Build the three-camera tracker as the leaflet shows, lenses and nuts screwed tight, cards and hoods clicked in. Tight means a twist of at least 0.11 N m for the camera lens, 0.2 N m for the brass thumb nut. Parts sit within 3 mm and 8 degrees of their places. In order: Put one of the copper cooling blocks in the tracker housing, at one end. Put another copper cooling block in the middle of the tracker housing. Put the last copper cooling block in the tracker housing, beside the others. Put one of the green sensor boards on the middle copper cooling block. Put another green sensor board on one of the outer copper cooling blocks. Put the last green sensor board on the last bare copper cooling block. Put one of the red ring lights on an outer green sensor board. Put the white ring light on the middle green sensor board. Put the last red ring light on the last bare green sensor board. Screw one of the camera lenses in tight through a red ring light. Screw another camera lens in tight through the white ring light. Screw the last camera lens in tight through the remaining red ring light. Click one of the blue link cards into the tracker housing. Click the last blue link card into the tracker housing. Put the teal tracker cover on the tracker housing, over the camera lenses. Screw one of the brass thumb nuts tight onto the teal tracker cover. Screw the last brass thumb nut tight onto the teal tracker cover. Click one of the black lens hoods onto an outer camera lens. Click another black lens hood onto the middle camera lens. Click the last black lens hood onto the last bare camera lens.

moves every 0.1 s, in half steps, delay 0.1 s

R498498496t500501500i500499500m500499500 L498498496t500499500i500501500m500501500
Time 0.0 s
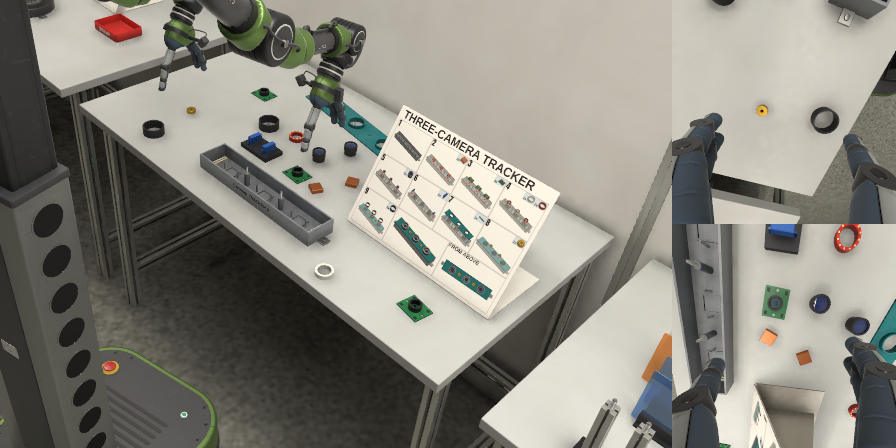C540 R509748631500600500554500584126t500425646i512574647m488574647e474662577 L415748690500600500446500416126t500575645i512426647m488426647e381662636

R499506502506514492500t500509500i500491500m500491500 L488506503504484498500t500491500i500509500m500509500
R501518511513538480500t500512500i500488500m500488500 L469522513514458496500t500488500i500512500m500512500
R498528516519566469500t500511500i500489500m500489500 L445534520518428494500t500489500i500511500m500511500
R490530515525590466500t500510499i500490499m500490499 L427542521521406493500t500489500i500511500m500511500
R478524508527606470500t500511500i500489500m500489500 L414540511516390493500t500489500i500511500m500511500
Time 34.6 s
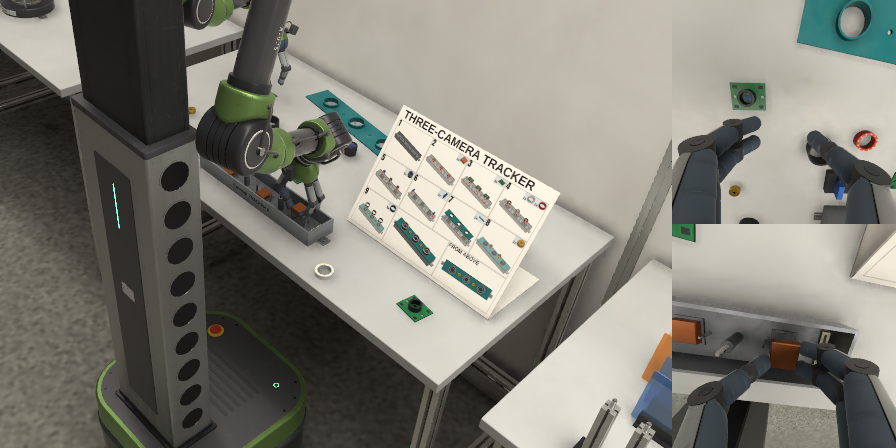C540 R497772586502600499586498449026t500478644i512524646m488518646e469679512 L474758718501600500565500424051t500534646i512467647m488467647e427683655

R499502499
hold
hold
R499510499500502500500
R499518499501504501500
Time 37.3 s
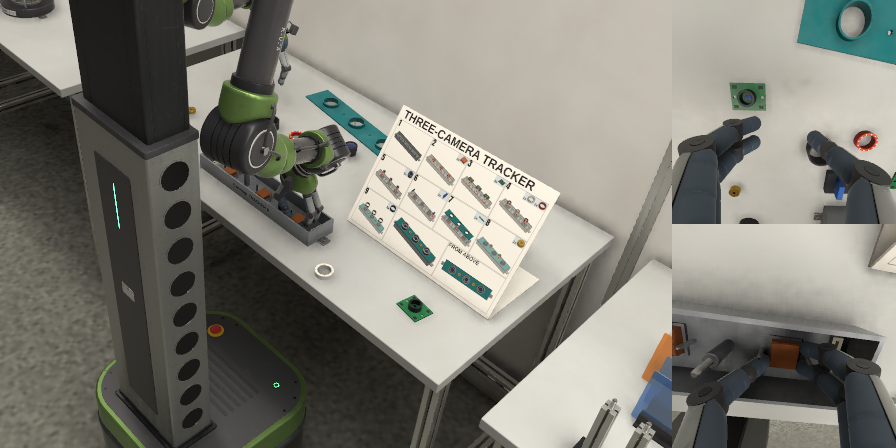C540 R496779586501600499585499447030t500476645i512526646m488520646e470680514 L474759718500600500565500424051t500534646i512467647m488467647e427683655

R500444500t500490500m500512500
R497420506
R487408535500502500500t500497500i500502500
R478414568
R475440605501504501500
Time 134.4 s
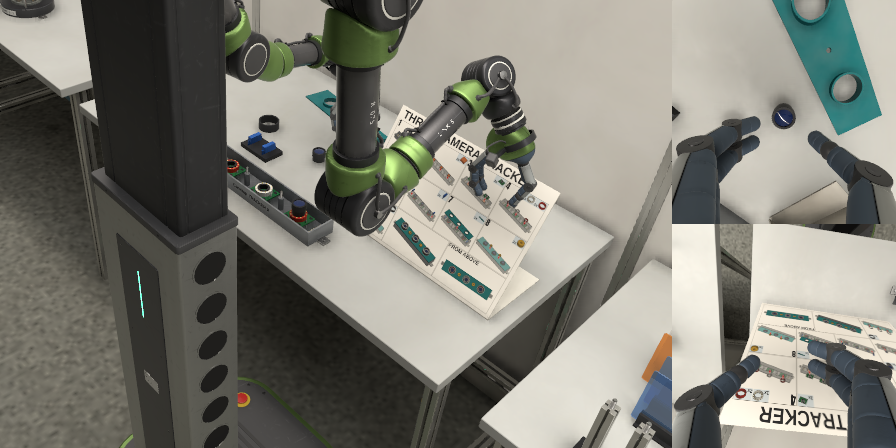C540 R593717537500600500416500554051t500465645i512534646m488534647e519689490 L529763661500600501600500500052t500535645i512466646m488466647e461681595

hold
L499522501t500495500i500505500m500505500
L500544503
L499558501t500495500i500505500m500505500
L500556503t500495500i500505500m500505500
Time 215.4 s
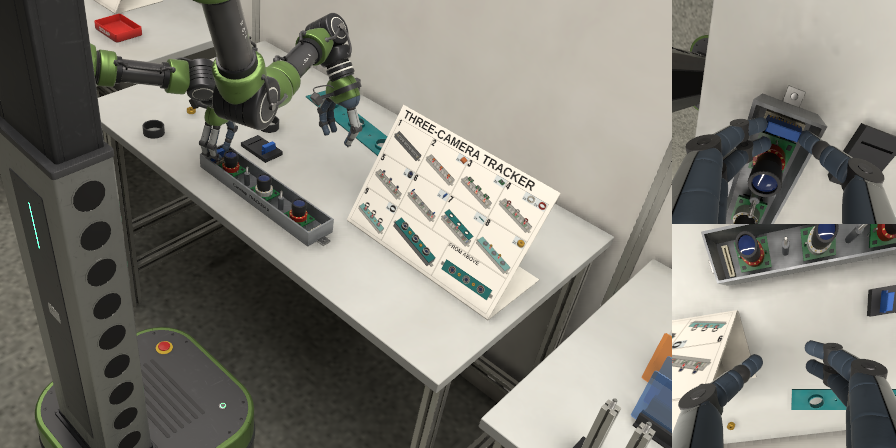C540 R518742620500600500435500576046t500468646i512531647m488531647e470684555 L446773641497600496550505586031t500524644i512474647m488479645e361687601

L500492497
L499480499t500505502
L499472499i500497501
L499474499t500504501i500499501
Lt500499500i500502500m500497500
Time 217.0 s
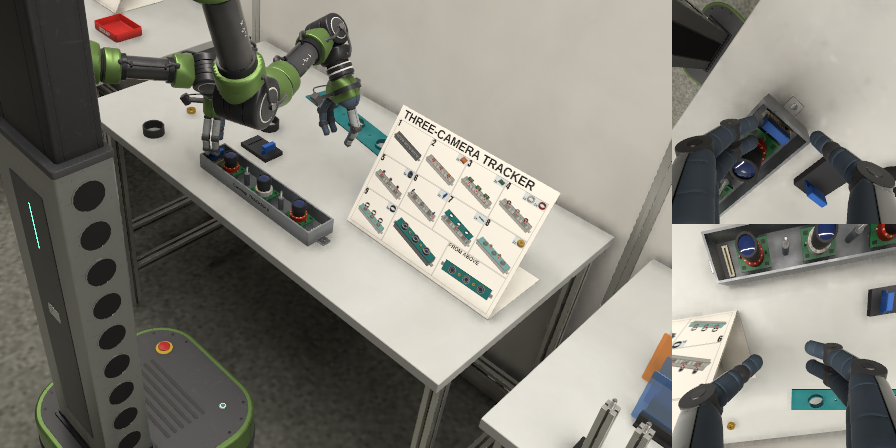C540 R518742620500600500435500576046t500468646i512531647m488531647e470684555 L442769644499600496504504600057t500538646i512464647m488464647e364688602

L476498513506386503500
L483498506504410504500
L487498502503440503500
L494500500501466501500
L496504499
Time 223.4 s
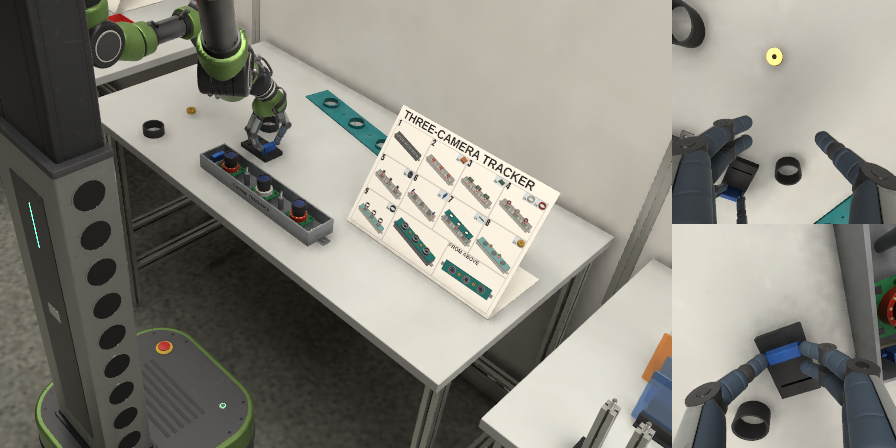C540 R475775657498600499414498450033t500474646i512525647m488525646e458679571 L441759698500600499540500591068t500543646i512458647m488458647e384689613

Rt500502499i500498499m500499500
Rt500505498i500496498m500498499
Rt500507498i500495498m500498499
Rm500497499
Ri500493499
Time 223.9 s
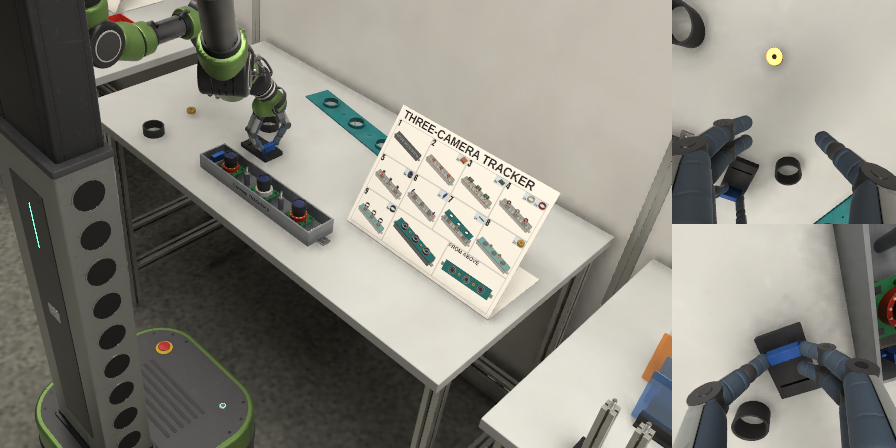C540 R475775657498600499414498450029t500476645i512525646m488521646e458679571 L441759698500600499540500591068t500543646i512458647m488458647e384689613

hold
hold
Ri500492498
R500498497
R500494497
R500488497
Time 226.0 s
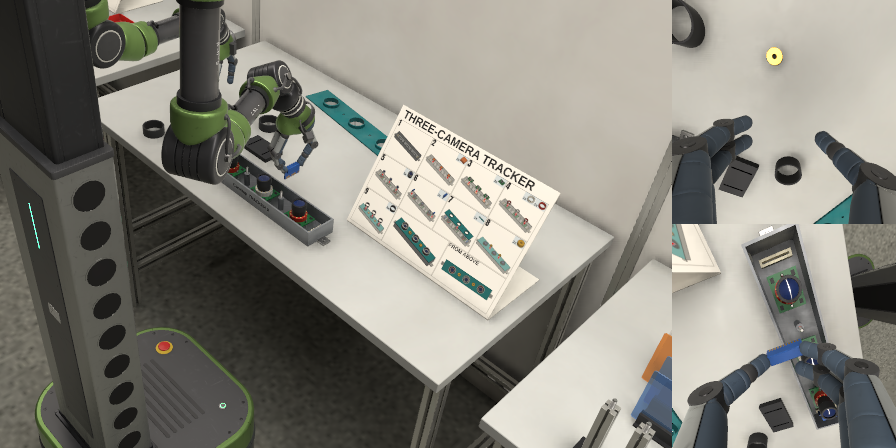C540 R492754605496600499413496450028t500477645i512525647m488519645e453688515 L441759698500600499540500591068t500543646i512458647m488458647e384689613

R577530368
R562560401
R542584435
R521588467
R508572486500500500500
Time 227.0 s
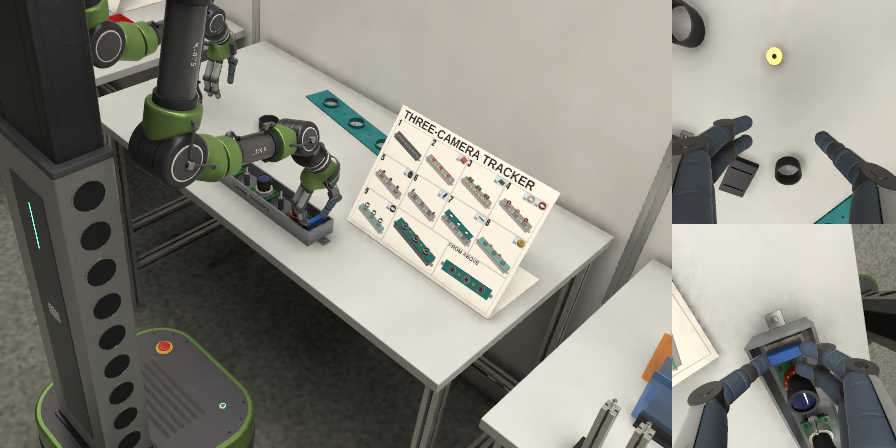C540 R507771579496600498413495451028t500477645i512525647m488519645e441686509 L441759698500600499540500591068t500543646i512458647m488458647e384689613

hold
hold
hold
R497498500
hold
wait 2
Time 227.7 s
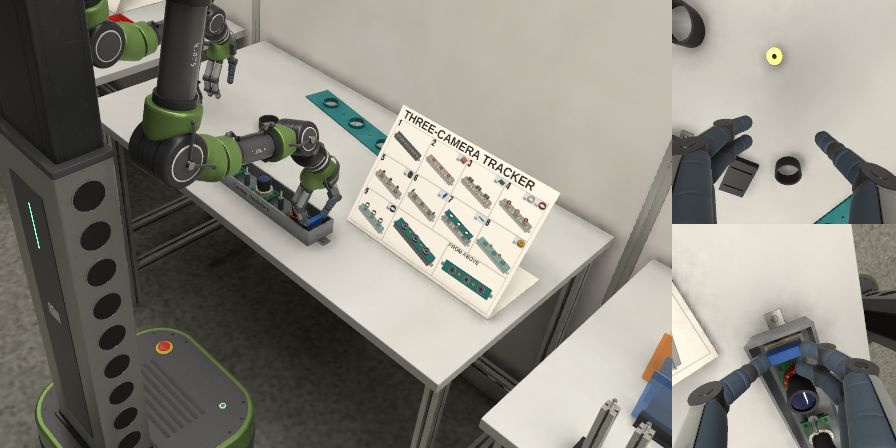C540 R506771579496600498413495451028t500477645i512525647m488519645e441686509 L441759698500600499540500591068t500543646i512458647m488458647e384689613

R500502497499500499500
R500506497
R500508497
R500508497
R500508497
R499508499
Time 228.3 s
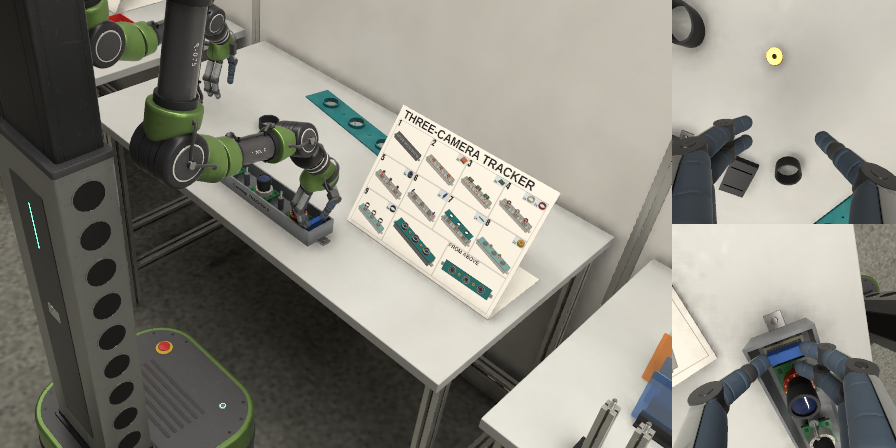C540 R507773579496600498413496451028t500477645i512525647m488519645e441686510 L441759698500600499540500591068t500543646i512458647m488458647e384689613

Rt500504499i500491497
hold
R499504499
hold
hold
R499502499
R497500500
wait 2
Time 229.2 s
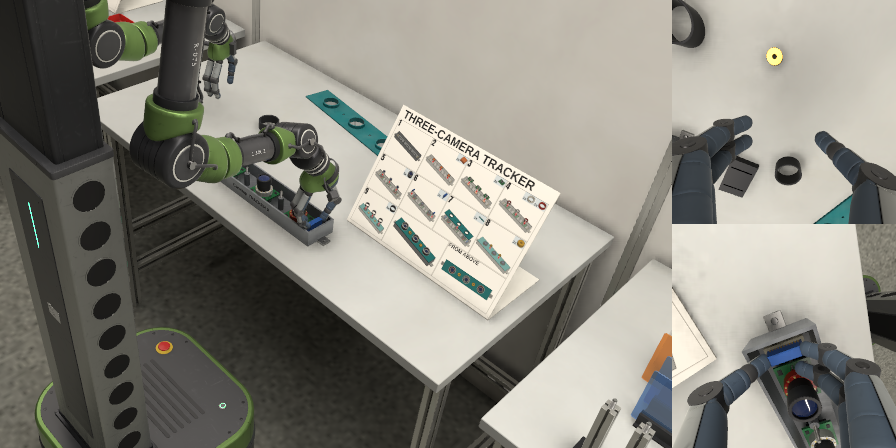C540 R507773579497600498413496451027t500477645i512525646m488519645e442686510 L441759698500600499540500591068t500543646i512458647m488458647e384689613

R499500499
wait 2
Rt500503500i500493499
Rt500501500i500498500
Rt500499500i500501500m500501500
Rt500498500i500502500m500502500
Rt500497500i500502500m500503500
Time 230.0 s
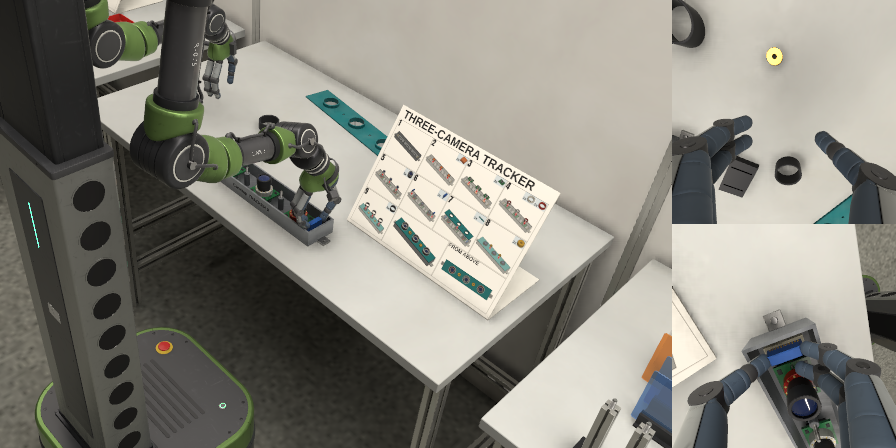C540 R506773579496600498413496451028t500477645i512526647m488519645e442686510 L441759698500600499540500591068t500543646i512458647m488458647e384689613

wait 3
Rt500496501i500502500
R499500499
hold
R499496499t500495501i500503500
R499492499
R499480499
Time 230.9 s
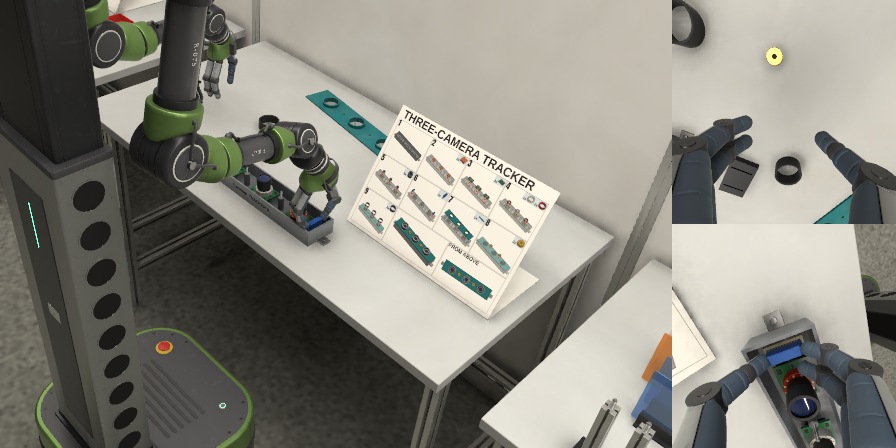C540 R506773579496600498413496451032t500475645i512527646m488522645e441686510 L441759698500600499540500591068t500543646i512458647m488458647e384689613

R499472499t500496500
R499474499i500499500
Rt500500499i500497500m500503500
Rt500501500m500504501
hold
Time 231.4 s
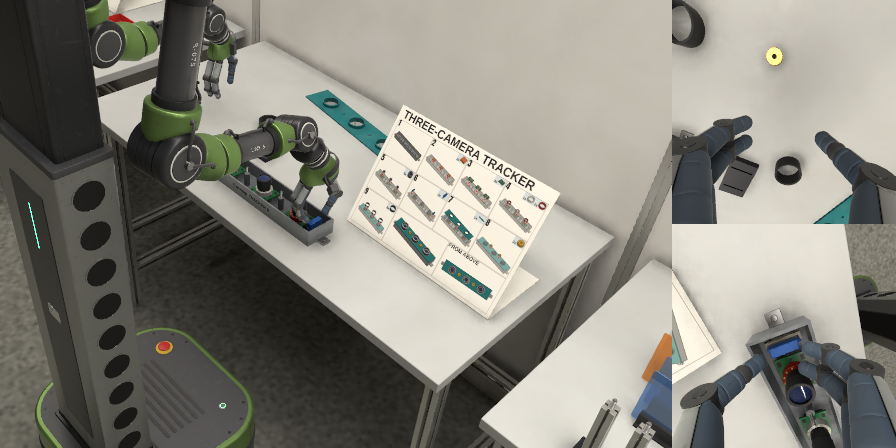C540 R506769579496600498413496451037t500471645i512528646m488522645e441685509 L441759698500600499540500591068t500543646i512458647m488458647e384689613

hold
hold
R507498493499522499500t500491500i500510500m500510500
R515498487500550497500t500490500m500511500
R525498480500584497500
R530498473500610497500
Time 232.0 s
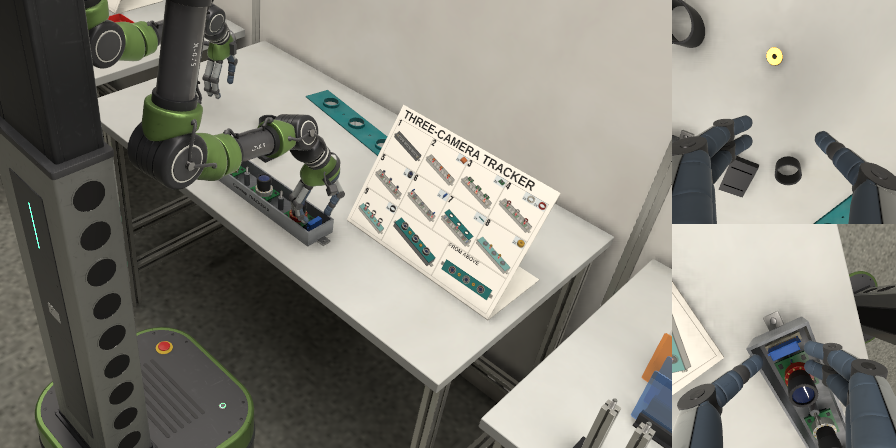C540 R507769578496600498408496461049t500466645i512532646m488532646e441686509 L441759698500600499540500591068t500543646i512458647m488458647e384689613

R531498471500626494500
R525498472499632493500
R517498474497622492500
R510496479497604494500
R504498484497574497500
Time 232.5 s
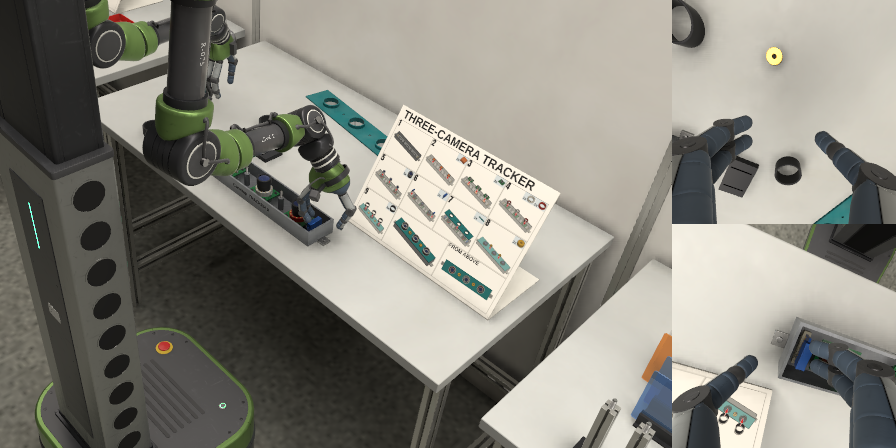C540 R512769573498600501409498542056t500463645i512536646m488536646e446688515 L441759698500600499540500591068t500543646i512458647m488458647e384689613

R501498490499548499500
R500502494
R500506497
R499508499
R499510499
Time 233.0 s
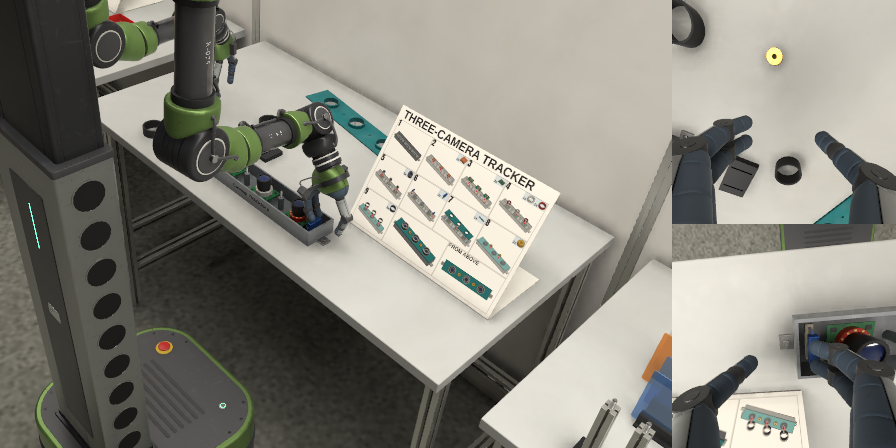C540 R513769571500600500429500571056t500463645i512536646m488536646e449688519 L441759698500600499540500591068t500543646i512458647m488458647e384689613

R499510499
R499510499
R499512499i500501501m500501501
R499514499i500502501
R499516499
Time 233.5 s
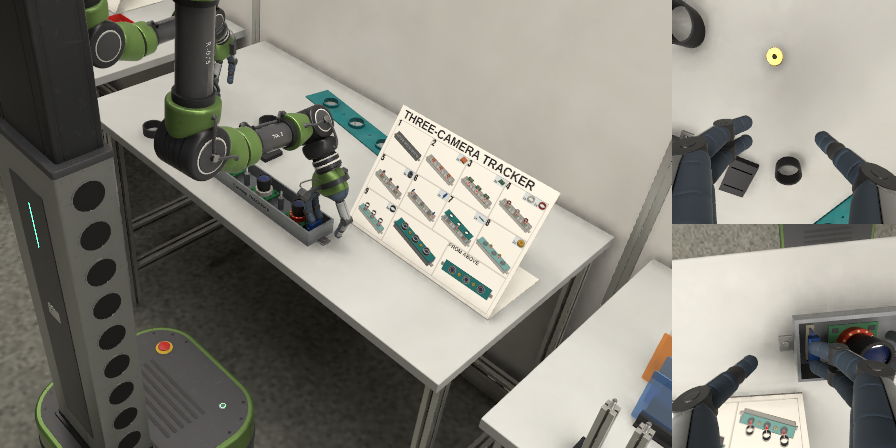C540 R513770571500600500430499571056t500463645i512535646m488536646e450688519 L441759698500600499540500591068t500543646i512458647m488458647e384689613

R497516497
R499518496
R500516497i500502501
Ri500502501m500501501
hold
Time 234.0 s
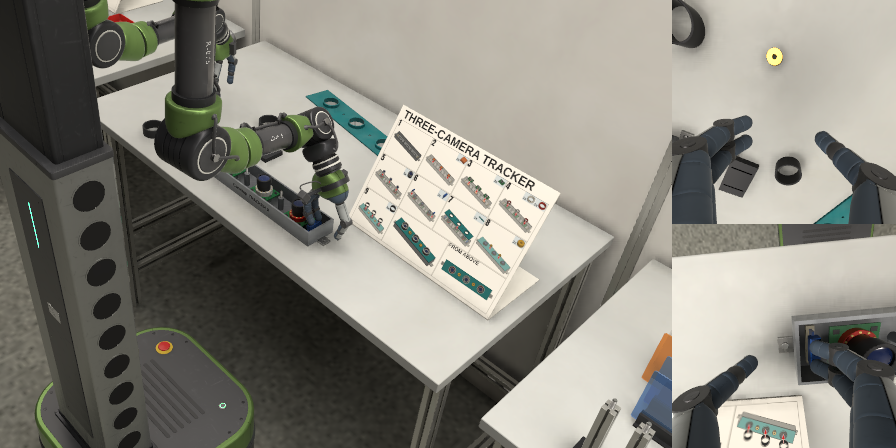C540 R513772571499600501429499571057t500463645i512536646m488536646e450688520 L441759698500600499540500591068t500543646i512458647m488458647e384689613

hold
hold
R499500496
R499484496497502497500i500503502
R499446496m500501501
R500404497497506497500i500500501
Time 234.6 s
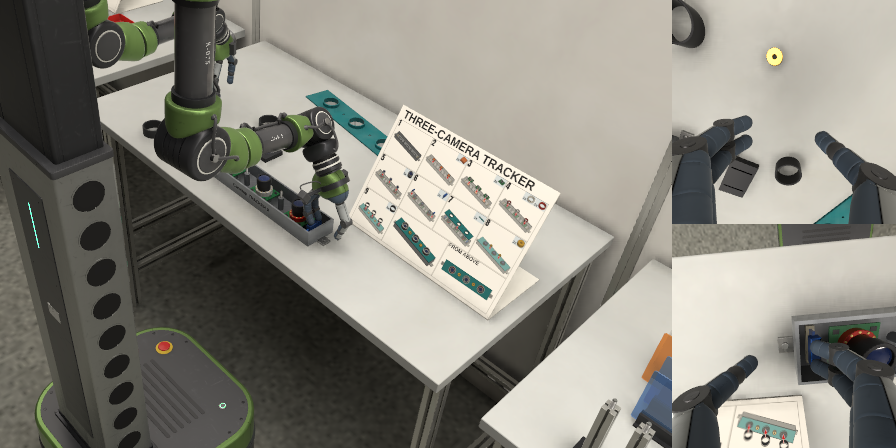C540 R513771571499600501430499571058t500463645i512538647m488537647e450688519 L441759698500600499540500591068t500543646i512458647m488458647e384689613

R500364494499510499500i500498499m500499500
R501342490499516499500
R506330480500520500500
R511328469501524499500m500499499
R518334450506526491500
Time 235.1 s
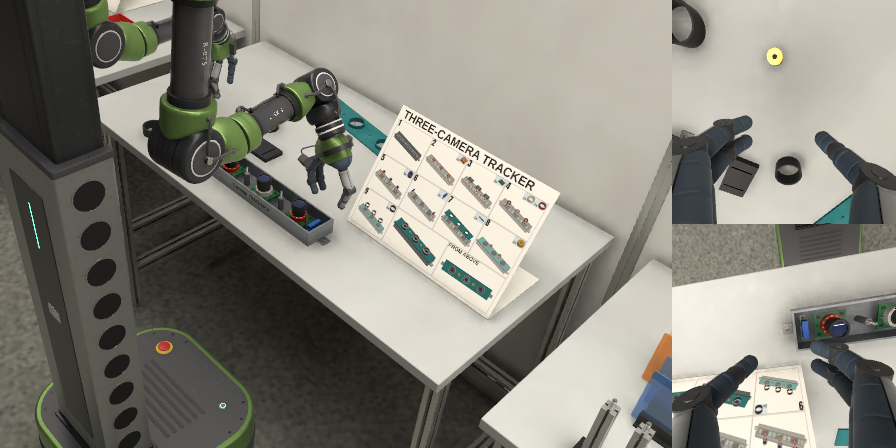C540 R514745570501600500435500576057t500463645i512537647m488537647e447688517 L440759698500600499540500591068t500543646i512458647m488458647e384689613

R525344429511528483500
R536374401507528487500
R549406374499528499500
R560446354493526510500
R565478345492524514500
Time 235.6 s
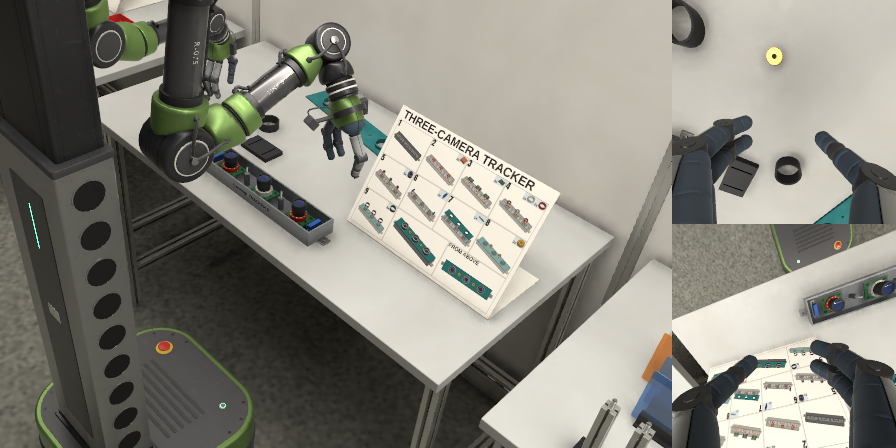C540 R520716555507600504451500587057t500462645i512537647m488536646e443687517 L441759698500600499540500591068t500543646i512458647m488458647e384689613

R561506358493518513500
R549520382496514507500
R529518422
R512510456
hold
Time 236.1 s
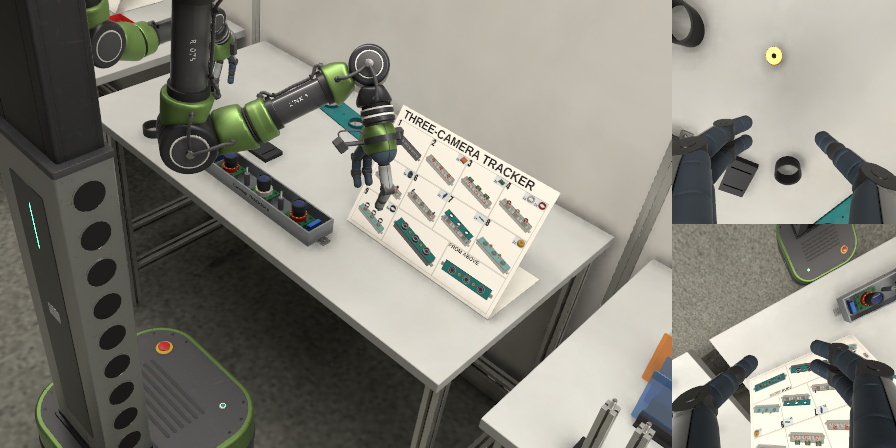C540 R532716529499600501463499593057t500462645i512537647m488536646e446688526 L441759698500600499540500591068t500543646i512458647m488458647e384689613

hold
R499500499
hold
B503500500
B511500500
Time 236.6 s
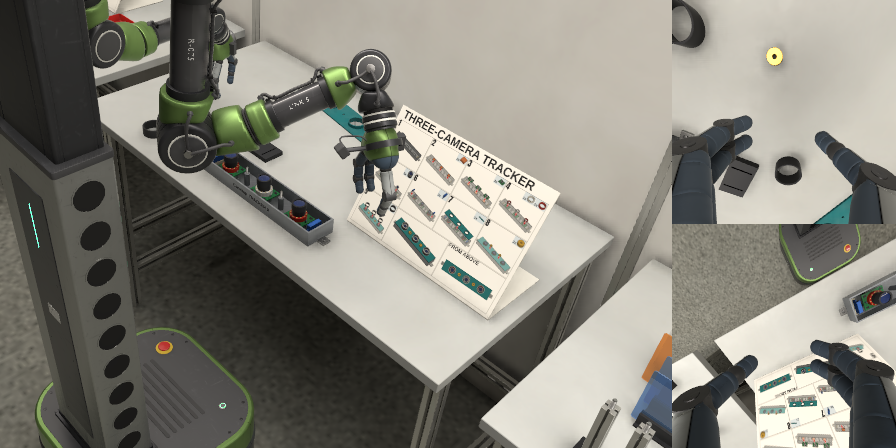C540 R532716527500600500463500593057t500462645i512537647m488536646e446688526 L441759698500600499540500591068t500543646i512458647m488458647e384689613

B522501500
B533501500
B542501500
B548501500
B552502500
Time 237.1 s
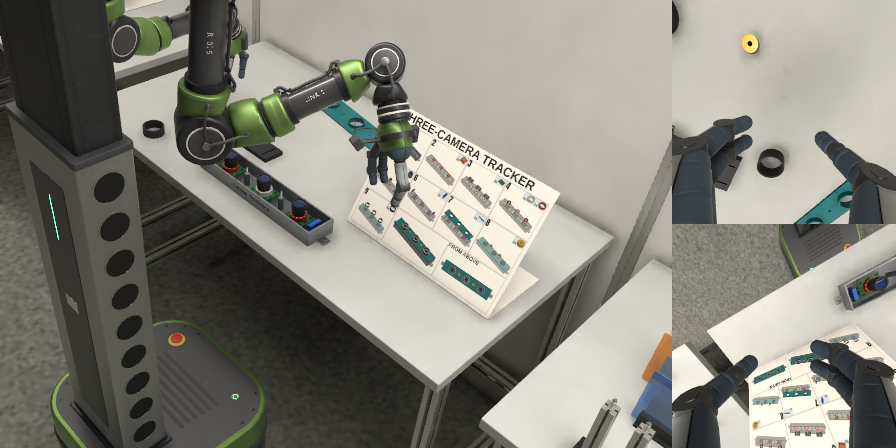C540 R541716536500600500463500593057t500462645i512537647m488536646e455688536 L450759708501600500540500591068t500543646i512458647m488458647e393689623

B553502500
B550501499
B545501499
B538501500
B529501500
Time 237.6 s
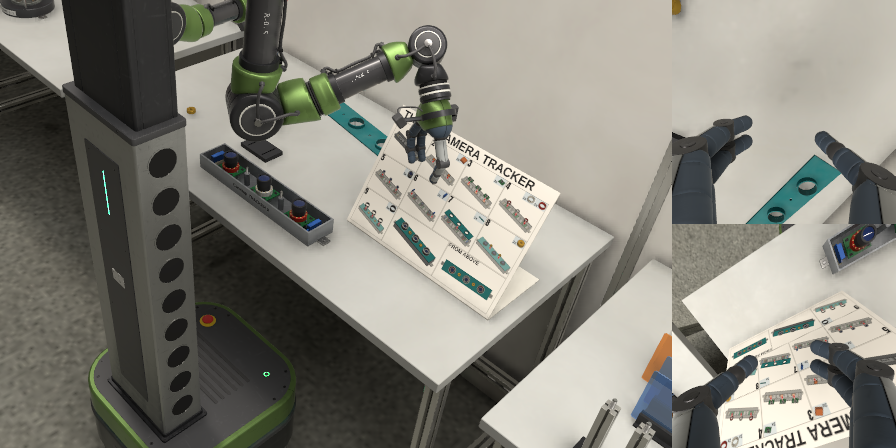C540 R559716556500600500463500593057t500462645i512537647m488536646e474688556 L468759727500600499541501591068t500543646i512458647m488458647e412689643

B518501500
hold
hold
hold
hold
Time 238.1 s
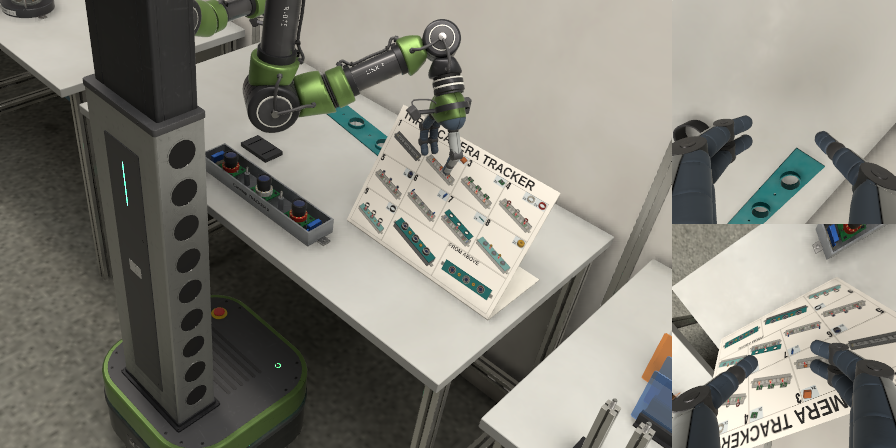C540 R567716563500600500463500593057t500462645i512537647m488536646e480688562 L475759735500600499541501591068t500543646i512458647m488458647e418689649

hold
hold
hold
hold
hold
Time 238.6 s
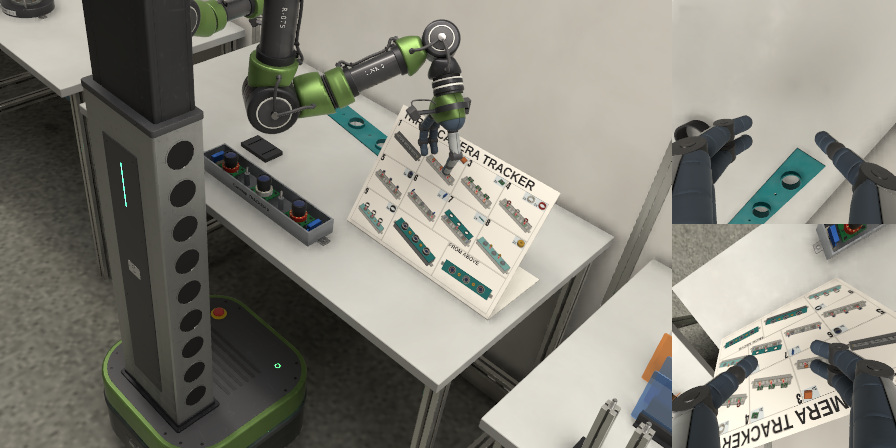C540 R567716563500600500463500593057t500462645i512537647m488536646e480688562 L476759735500600499541501591068t500543646i512458647m488458647e418689649

hold
hold
hold
hold
L534500480500506500500
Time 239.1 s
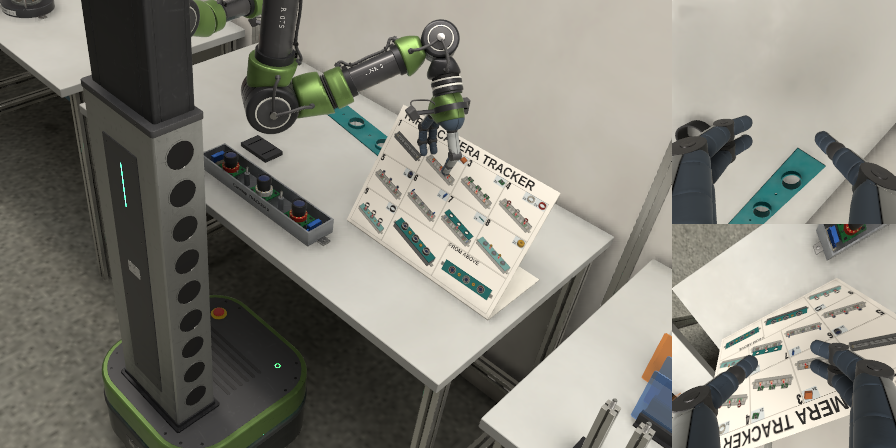C540 R566716563500600500463500593057t500462645i512537647m488536646e480688562 L475759734500600499541500591068t500543646i512458647m488458647e418689649

L569498456500514500500
L605498433500524500500
L627498423500530500500
L638498417500536500500
L644500414500540500500
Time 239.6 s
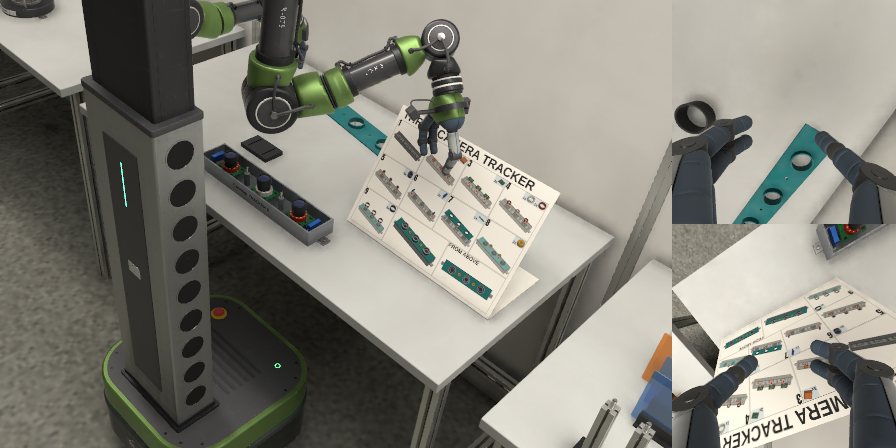C540 R566716563500600500463500593057t500462645i512537647m488536646e480688562 L490759726500600500550500586068t500543646i512458647m488458647e421688650

L644502414500542497500
L642506413500542497500
L638516414499540499500
L631528418499536499500
L603542435499528499500
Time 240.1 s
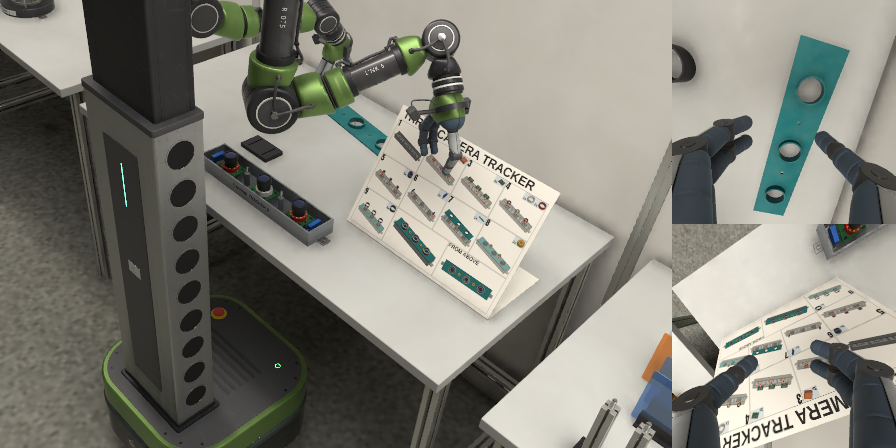C540 R567716563500600500463500593057t500462645i512537647m488536646e480688562 L516760710499600500571500571068t500543646i512458647m488458647e433686654

L572548456500520497500
L538536476500512497500
L515520490
hold
hold
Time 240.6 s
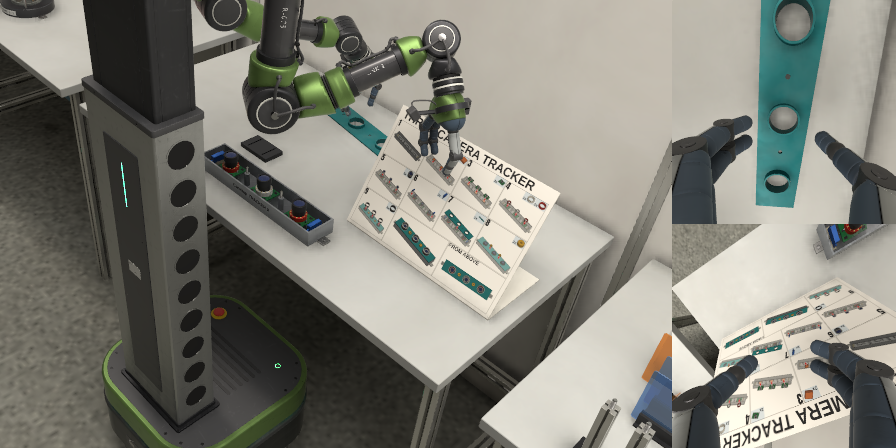C540 R567716563500600500463500593057t500462645i512537647m488536646e480688562 L534768699500600500582500558068t500543646i512458647m488458647e445683657

hold
L499498499
L499510499
L499530499
L496548499
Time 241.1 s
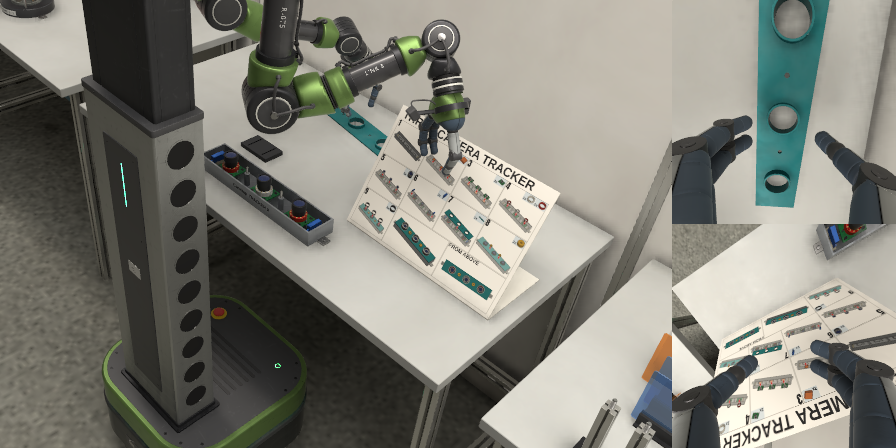C540 R567716563500600500463500593057t500462645i512537647m488536646e480688562 L535768699500600500582500557068t500543646i512458647m488458647e446682657

L496556499
L496550499
L497538500
L497526500
hold
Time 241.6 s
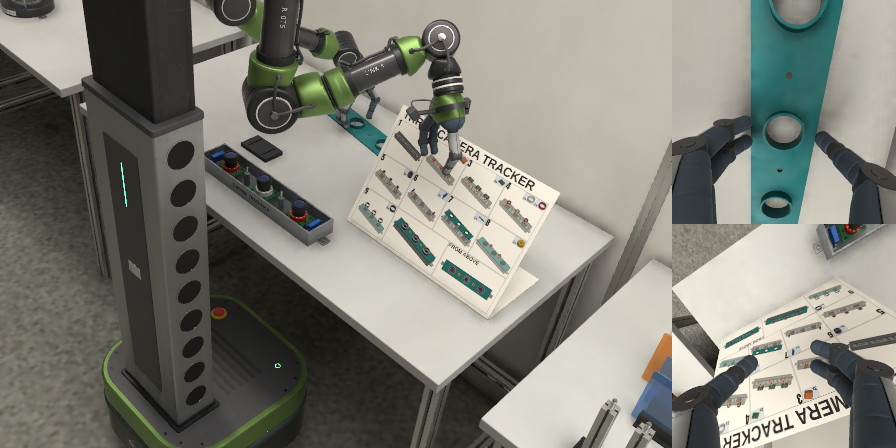C540 R567716563500600500463500593057t500462645i512537647m488536646e480688562 L534778699500600500582500557068t500543646i512458647m488458647e451680659

hold
L496504499500500500500i500501500
hold
hold
Lt500495500i500505500m500505500
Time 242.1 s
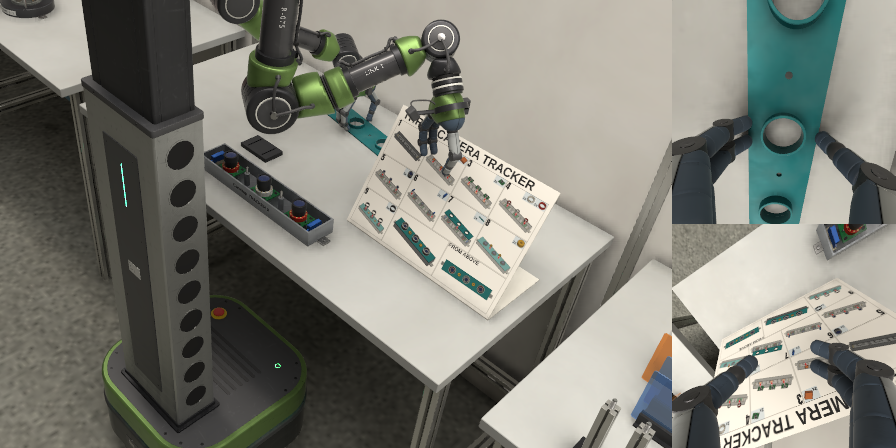C540 R566716563500600500463500593057t500462645i512537647m488536646e480688562 L534780699500600500582500557069t500543646i512458646m488458646e453679660

hold
hold
Lt500495500i500505500m500505500
Lt500495500i500505501m500505501
Lt500495500i500500501m500505501
Lt500495500m500501500
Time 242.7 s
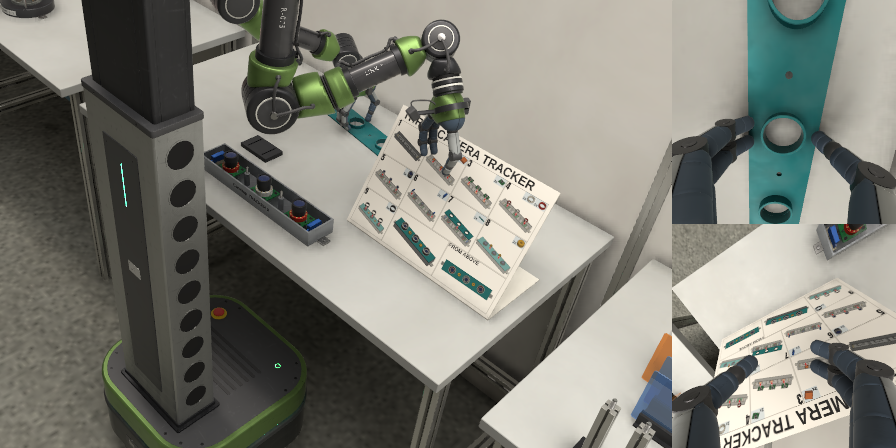C540 R566716563500600500463500593057t500462645i512537647m488536646e480688562 L534780699500600500582500557062t500538646i512460646m488460646e453679660

Lt500495500
Lt500499500i500501500
Lt500486497i500512499m500512499
Lt500473491i500523496m500523496
Lt500463485i500531493m500531493
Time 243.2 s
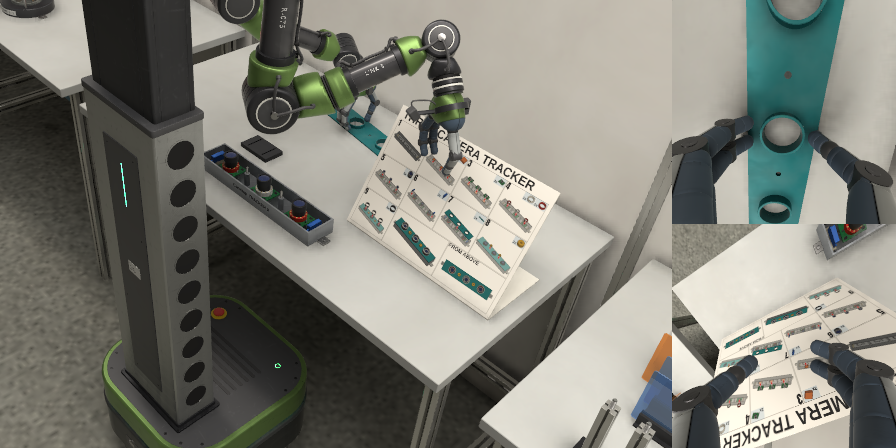C540 R567716563500600500463500593057t500462645i512537647m488536646e480688562 L535780699500600500582500557059t500535646i512459647m488459646e453679660

hold
hold
L494496497
L494486497
L496466499501498499500
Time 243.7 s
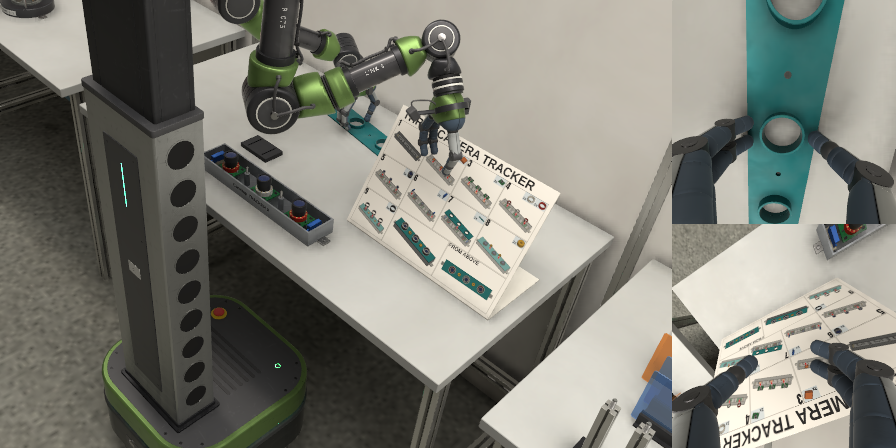C540 R567716563500600500463500593057t500462645i512537647m488536646e480688562 L534780699499600500582501557059t500535645i512459647m488459647e453679660

L497442497501492499500
L491418489500476500500
L484402479500460500500
L477404469500446500500
L470414459500440500500
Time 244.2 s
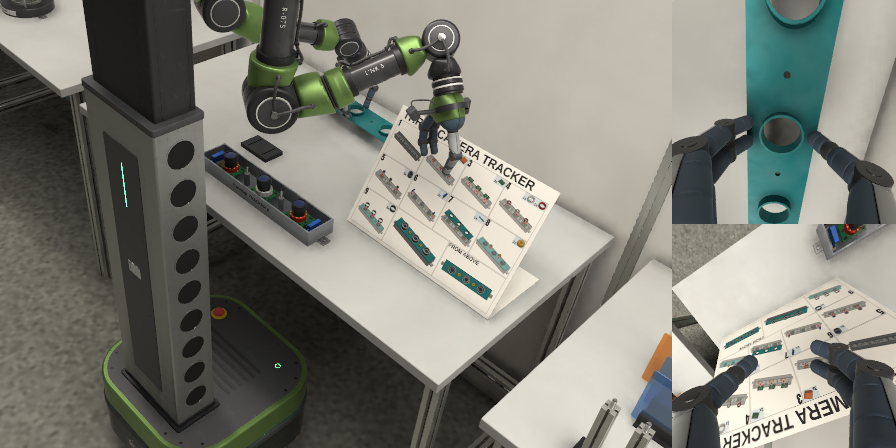C540 R567716563500600500463500593057t500462645i512537647m488536646e480688562 L533766697500600500573500569059t500534645i512459647m488459647e445683656

L466430449500438500500
L463442444500438500500
L460454441500438500500
L458464440500438500500
L457474438500438500500
